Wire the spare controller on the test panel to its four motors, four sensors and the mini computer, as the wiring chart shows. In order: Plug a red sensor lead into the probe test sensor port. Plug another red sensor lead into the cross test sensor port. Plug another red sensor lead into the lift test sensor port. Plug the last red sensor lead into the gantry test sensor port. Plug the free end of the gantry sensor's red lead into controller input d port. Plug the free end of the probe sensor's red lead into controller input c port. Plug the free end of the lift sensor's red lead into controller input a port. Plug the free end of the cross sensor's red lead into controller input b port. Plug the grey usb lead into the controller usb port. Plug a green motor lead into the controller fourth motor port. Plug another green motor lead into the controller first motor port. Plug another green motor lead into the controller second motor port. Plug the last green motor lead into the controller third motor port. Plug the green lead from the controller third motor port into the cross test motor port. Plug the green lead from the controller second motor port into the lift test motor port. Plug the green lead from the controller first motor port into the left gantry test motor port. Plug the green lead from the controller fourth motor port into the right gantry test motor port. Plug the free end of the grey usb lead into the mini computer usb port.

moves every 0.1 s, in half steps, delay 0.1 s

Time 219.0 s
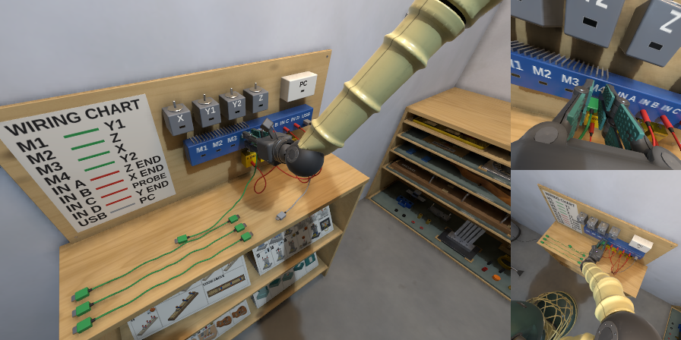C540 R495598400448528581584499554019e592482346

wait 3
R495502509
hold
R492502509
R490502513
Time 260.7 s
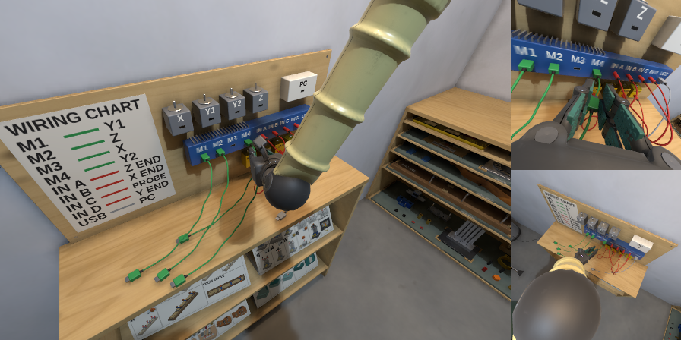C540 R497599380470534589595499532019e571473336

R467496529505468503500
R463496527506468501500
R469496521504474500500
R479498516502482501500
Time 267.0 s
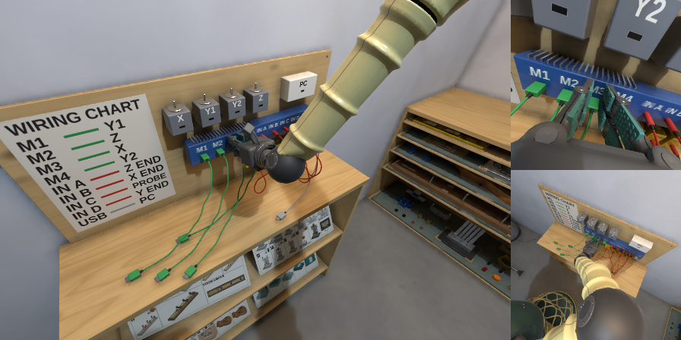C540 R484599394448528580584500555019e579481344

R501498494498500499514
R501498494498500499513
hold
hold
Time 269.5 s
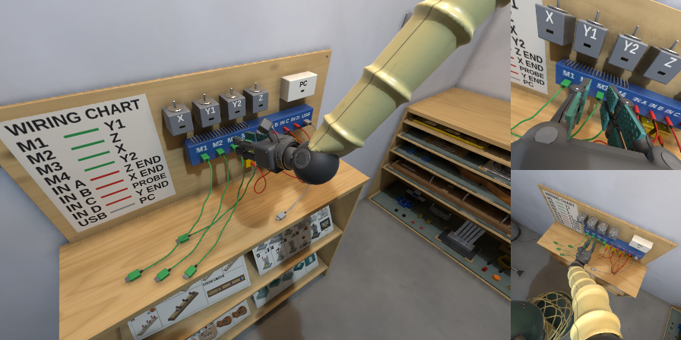C540 R492587374438531572576499565028e595469333

R500494488498496499500
hold
hold
hold
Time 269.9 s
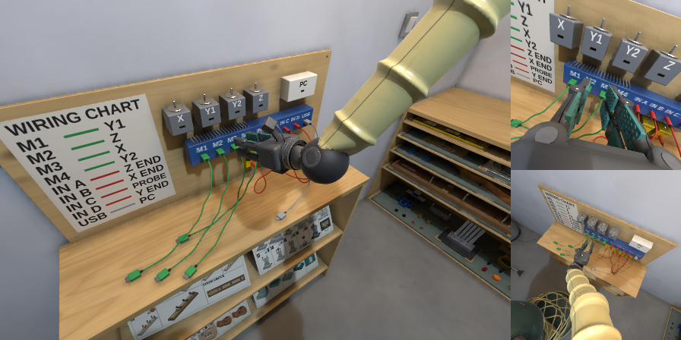C540 R492586372437532571575499567028e597468332

hold
R498500496501498498500
R493502496503496495500
R488502493504492493500e493500500
R483504490506490490500e497504505
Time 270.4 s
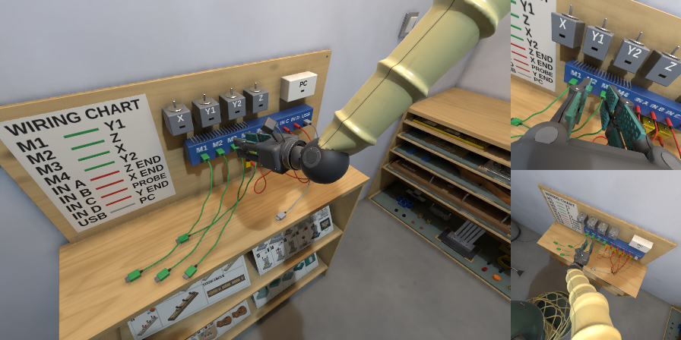C540 R491586372436533569572496569028e596468332

R479508488507486488500e492504505
R474510485509482485500e489502503
R470510480511478481500e489502503
R467510478514476480500e491504504
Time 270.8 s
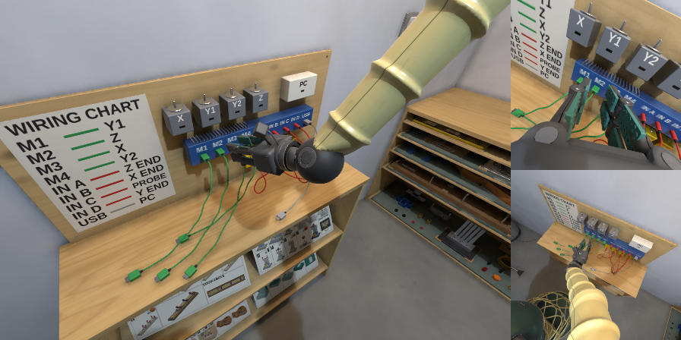C540 R486588369432536564564485576028e593468332

R464512474515472479500e488504505
R462514470517468475500e485504505
R461516468520466475500e484506507
R460520465522462474500e484508507
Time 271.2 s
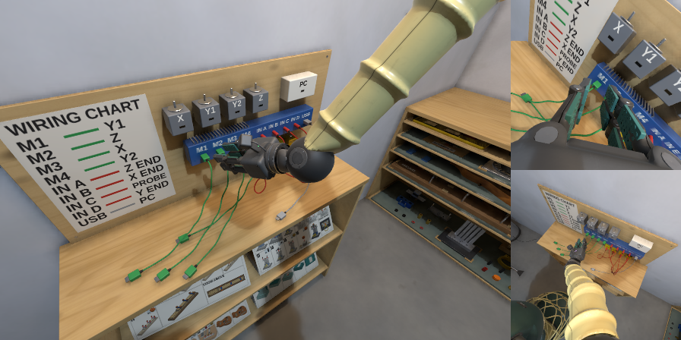C540 R478591363426541553541465584028e589469333

R460520462525458473500e483508506
R459520459526456471500e483506506
R461522456528452472500e482508508
R462524454531450472500e480510509
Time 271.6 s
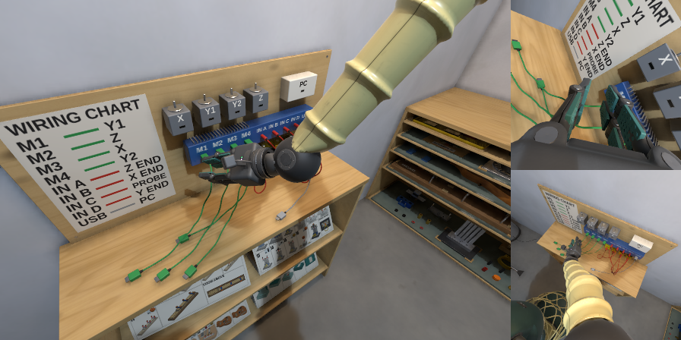C540 R468597354420549535499441581028e585471334

R466526452532448473500e479510508
R467528450536444475500e477510507
R470528449539440474500e476512509
R474530450539440474500e478512510
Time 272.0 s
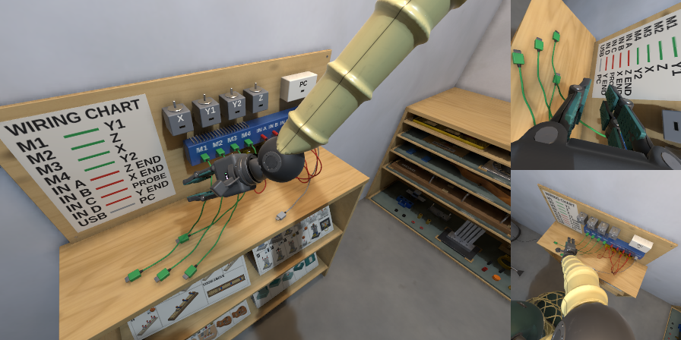C540 R461603343421559517456427553028e579473336

R477528452538438476500e478512510
R484530453538436479500e476512509
R487530455540434480500e475514511
R488530458539432481500
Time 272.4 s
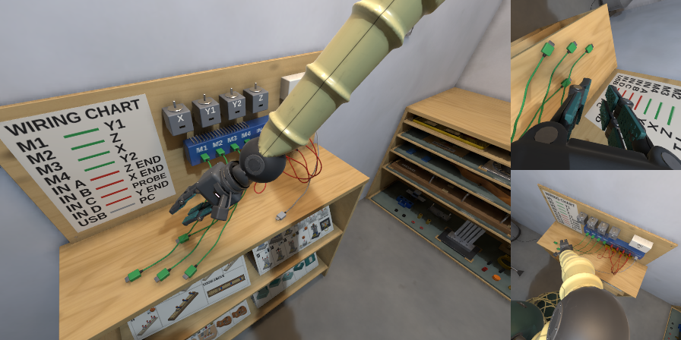C540 R457610333429570500430429502028e572475337

R493530461539430481500
R496530463538430483500
R499528467537432485500
R502526473536430486500e473516507
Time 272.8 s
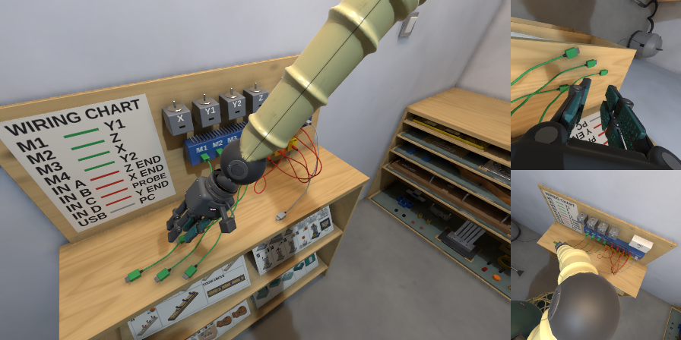C540 R455616325443581488436446446028e566478339

R503526479533432487500e474514505
R503524479533432487500e474516505
R505524484530432488500e474516505
R506520490528434489500e475514504
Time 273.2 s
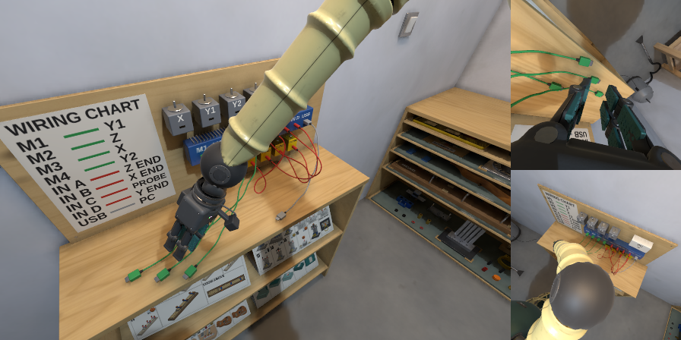C540 R456622321459590483471470409028e560481340

R506518494525436489500e475512504
R508516495525438489500e475514504
R505514499523440488500e476512502
R504512500521444489500
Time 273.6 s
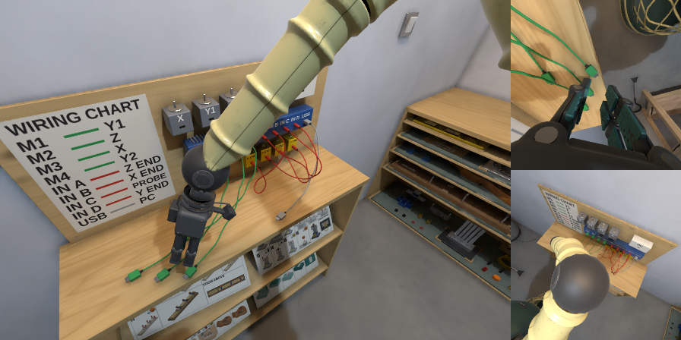C540 R458625320476596485515489402028e555484341

R503510502520448491500
R504510505517450491500
R503508507515454490500
R502506508515458490500
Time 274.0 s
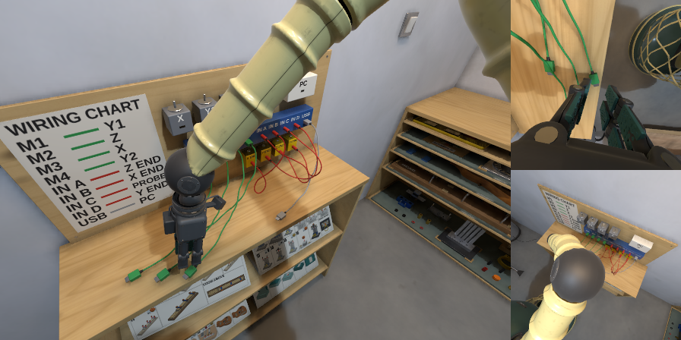C540 R459627321486598489547497412028e551487342

R500504507512460491500
R500502504510466492500
R501502505509470493500
R501500505509474493500
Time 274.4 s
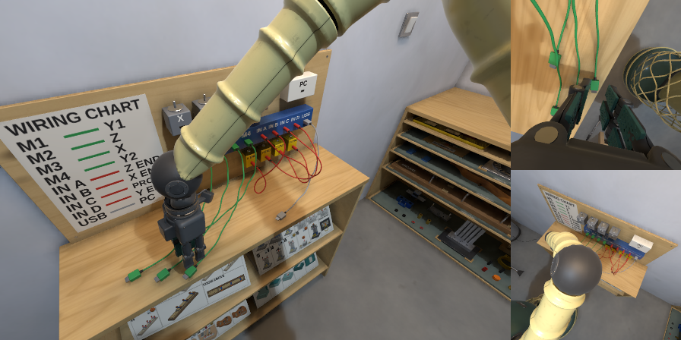C540 R459628322495600495570500429028e548488342

R500500504506478494500
R498500503505482496500
R500502504504488498500
R501500503504492498500e498506503
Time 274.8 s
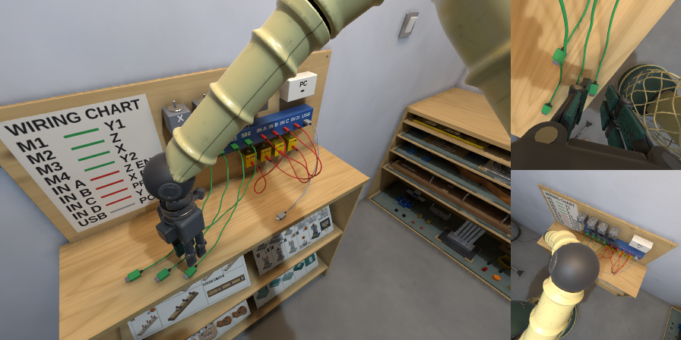C540 R459628323499600499581500441028e546489341

Re500506504
hold
hold
R501512498
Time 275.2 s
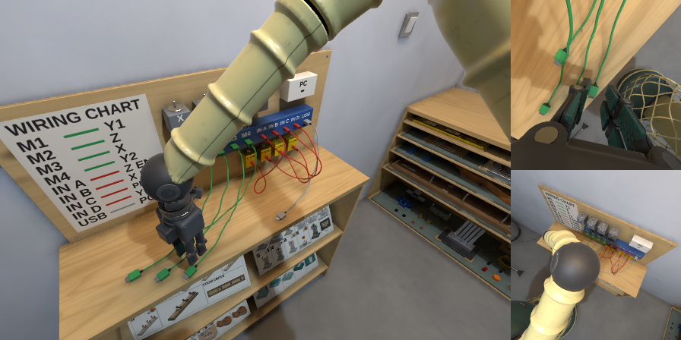C540 R459628324500600500582500443028e546489342

R500522500
R499532502
R497536501
R498538499
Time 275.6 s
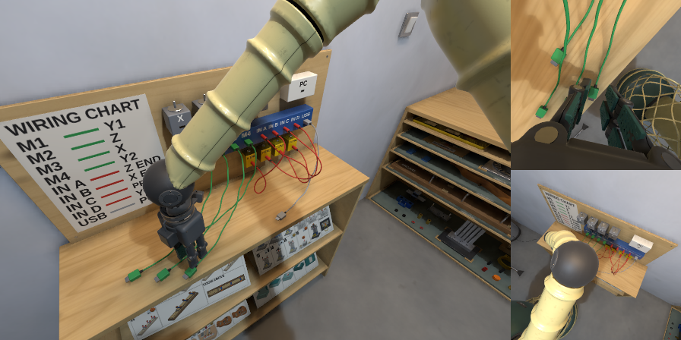C540 R459634324500600500582500443028e542492342

R498536499500500500500
R500538500
R500536500
R500530500
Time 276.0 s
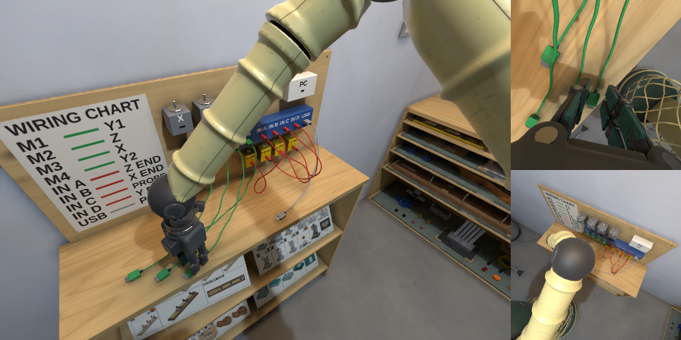C540 R459643324500600500582500443028e537496343

R500522500500500500500
hold
hold
hold
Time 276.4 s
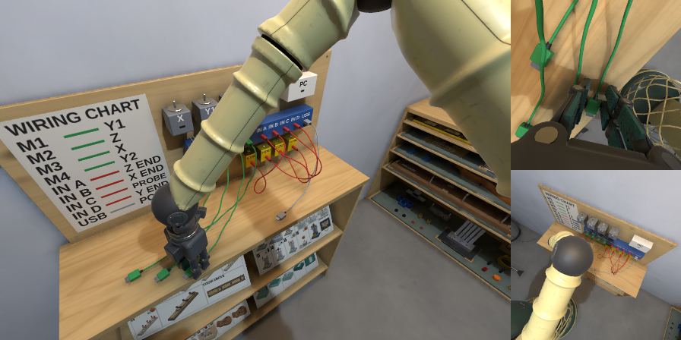C540 R459646324500600500582500443028e536498343

hold
R500502500500500500472
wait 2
R500502500
hold
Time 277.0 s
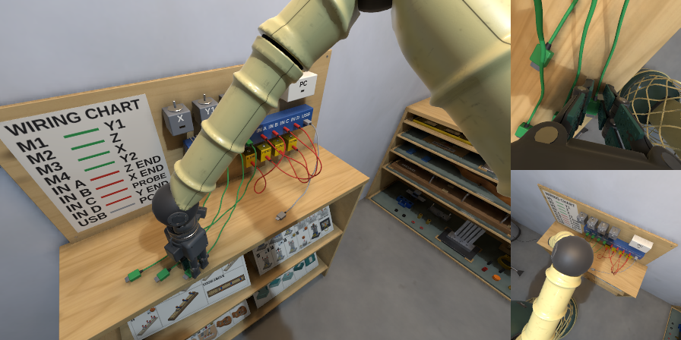C540 R459646324500600500582500443019e536498343

hold
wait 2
R501478503e518494506
R501454505500502500500
R502436508500508500500
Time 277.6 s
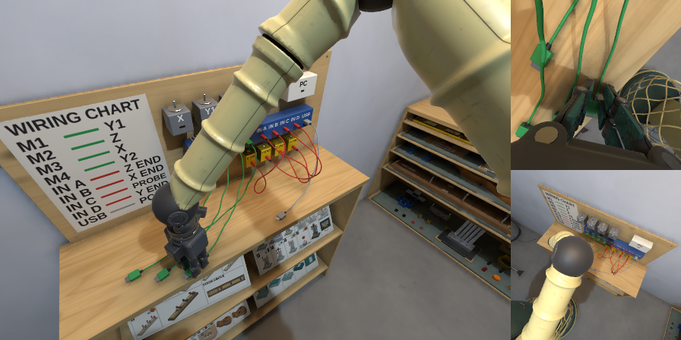C540 R459643325500600500582500442019e539495343

R504430509500514500500
R504432514498522499500
R507436516498530499500e538466490
R508442518500532500500e535468488
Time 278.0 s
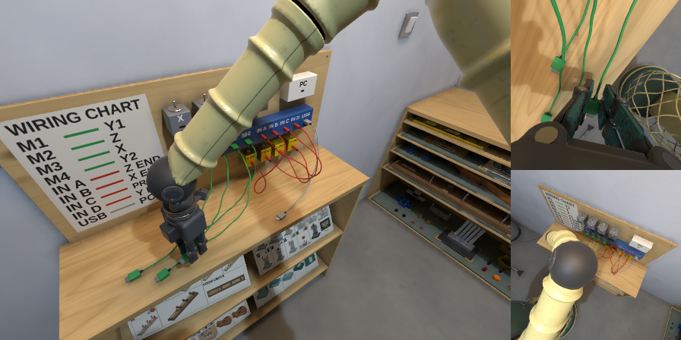C540 R460628327500600500573500432019e548487341

R508446518501532498500e530468485
R506450517501532498500
R504452516500532500500
R503454518500532500500
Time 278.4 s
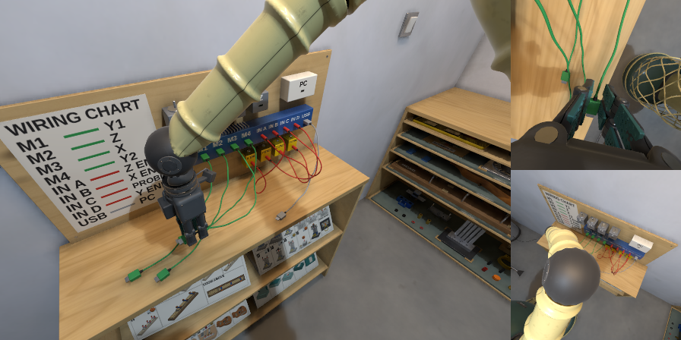C540 R461616331500600500554500416019e554480337

R503456518500532500500
R503456518500530500500
R506456517500530500500
R507456520500532500500
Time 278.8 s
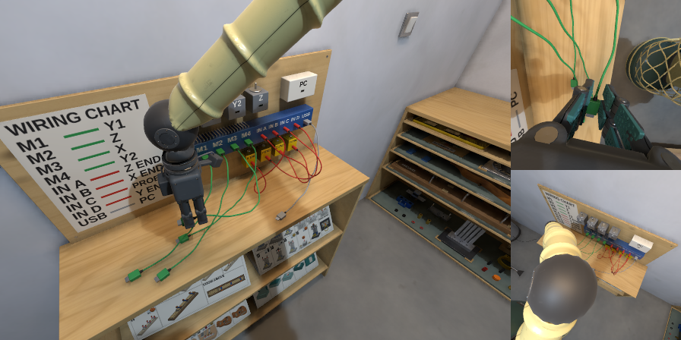C540 R463605336500600500530500405019e558474332

R507456523500532500500e519480483
R507460520501532498500e518480485
R506462517501532498500e513480482
R503462518500532500500e511480478
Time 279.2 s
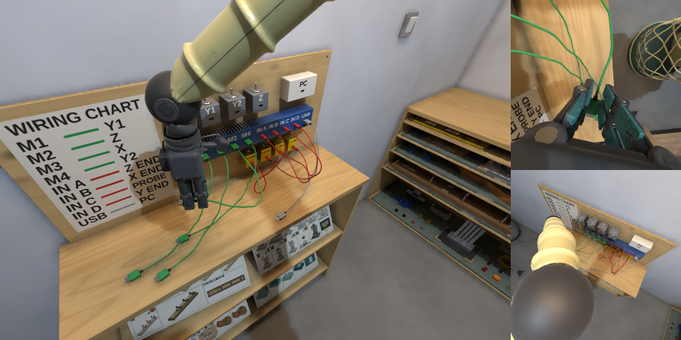C540 R464597340500600500509500400019e562469328

R505464519500532500500
R504464521500532500500
R502466520500532500500
R500468519501532498500
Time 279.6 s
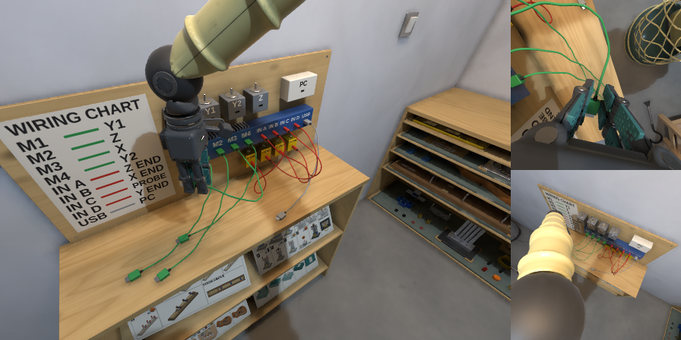C540 R465589344500600500484500401019e564465323

R500470519501532498500
R499474521500530500500
R500476523500530500500
R497476524500532500500
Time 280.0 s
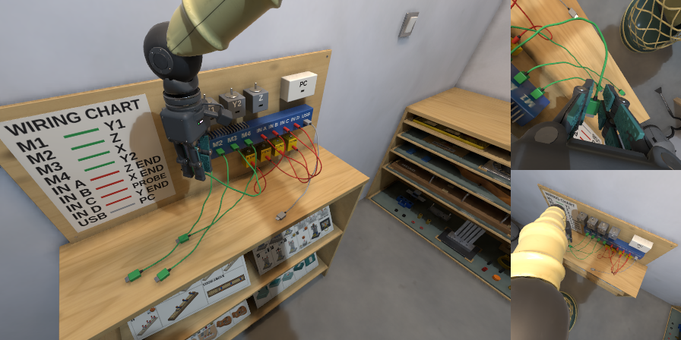C540 R465583349500600500458500409019e564462319

R493476524500532500500e494494490
R492478525500532500500
R493480528500532500500
R490482529500532500500
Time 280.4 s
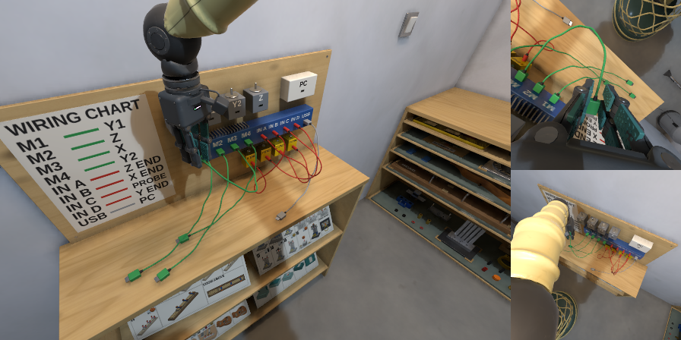C540 R464578354500600500439500420019e561461316

R487482530502532501500
R486482531503532499500
R487484530501530498500
R488488523500524500500
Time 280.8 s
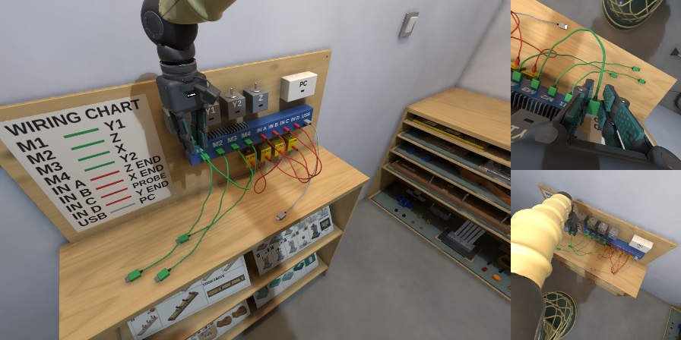C540 R461574362500600500420500440019e557461314

R493494517500516500500
R498498508502508501500
hold
R500498500500500500500
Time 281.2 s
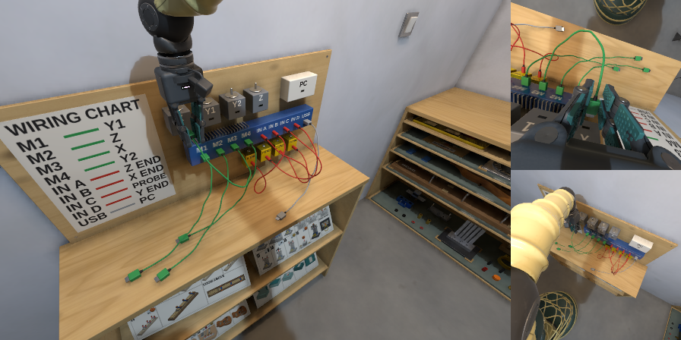C540 R461573364500600501416500446019e555461313

hold
hold
R495500504
R492500509
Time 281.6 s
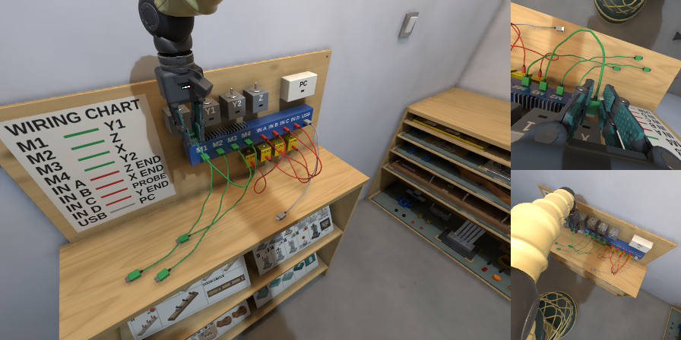C540 R460573364500600500416500446019e555461313

R487502513
R485504517
R488502516
R491500511
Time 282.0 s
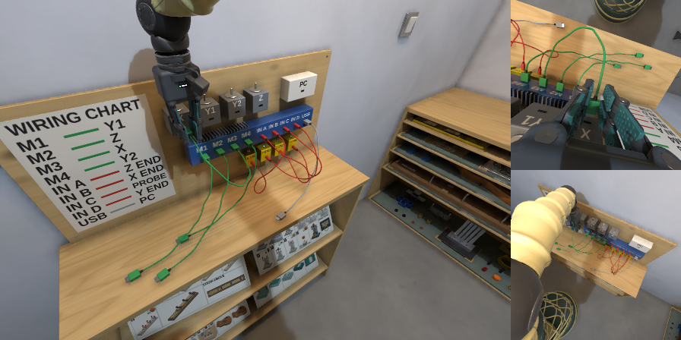C540 R458574368500600500416500446019e552463316

R497498505
R499498502
hold
hold
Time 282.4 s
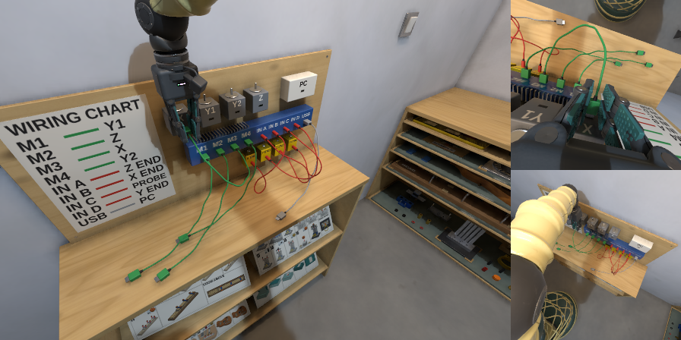C540 R457573369500600500416500446019e552464316

R497500501
R496498502
R497498505
R497500505
R497500505
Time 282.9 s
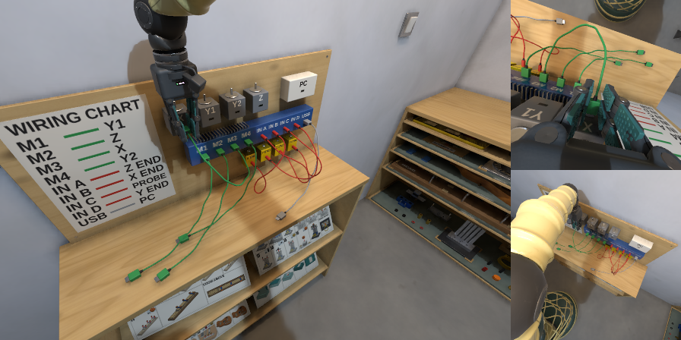C540 R457573370500600500416500446019e551464316

hold
hold
R497498505
R495498509
R493498508
